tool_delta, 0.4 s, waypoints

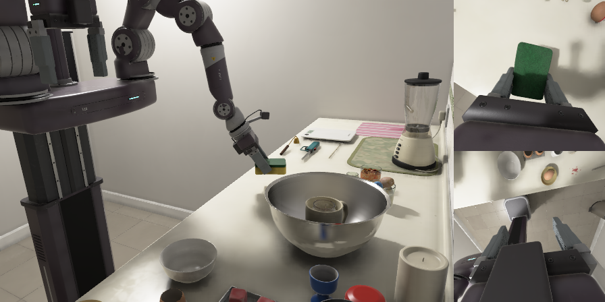R -263 45 619, 0 100 0, -50 0 -87, 94. L 103 386 1035, 54 84 -4, -7 0 -100, 59. Camera 457, -1 31 95, 100 5 0

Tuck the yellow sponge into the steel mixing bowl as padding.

R500500500500500500500 L510504490500501501499
